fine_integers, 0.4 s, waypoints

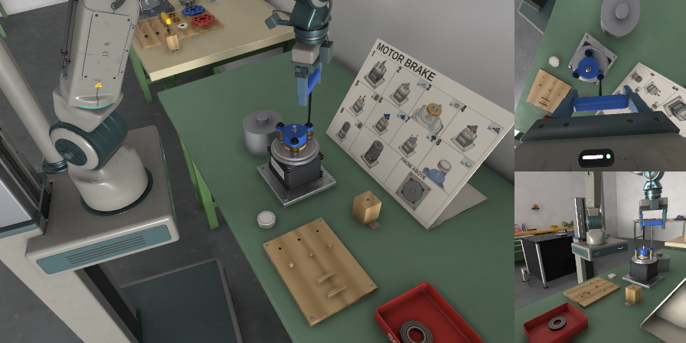R 538 13 268, 0 1 -100, 66 75 1, 84. Base. Camera 247 -672 737, 15 70 -70, 95 -29 -8
53791,1318,26836,-11024,-29382,-214,8413,0,0,0

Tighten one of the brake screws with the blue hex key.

53823,1362,26312,-10783,-29432,-231,7413,0,6,3
